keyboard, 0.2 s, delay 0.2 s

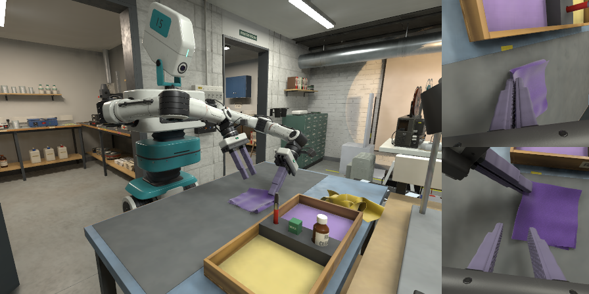R 112 283 823, 41 86 -29, -69 9 -72, 42. L 190 331 741, -50 70 -51, -49 -71 -50, 3. Base. Camera 364, 0 20 98, 100 1 0

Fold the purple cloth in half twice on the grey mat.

R> a5 r5 s5 L> d1 r1 w1 z21
